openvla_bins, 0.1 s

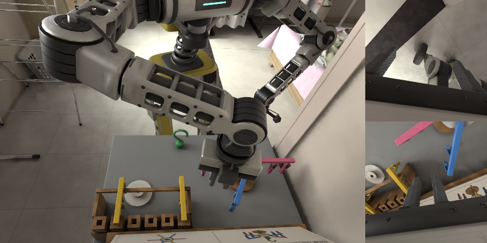R 84 138 492, -7 66 75, 98 19 -8, 22. L 319 38 1023, -7 66 74, -76 45 -48, 110. Base. Camera 1405, 7 -66 -74

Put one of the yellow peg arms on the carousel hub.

116 133 123 128 122 121 51 128 128 128 128 128 128 255 128 128 128
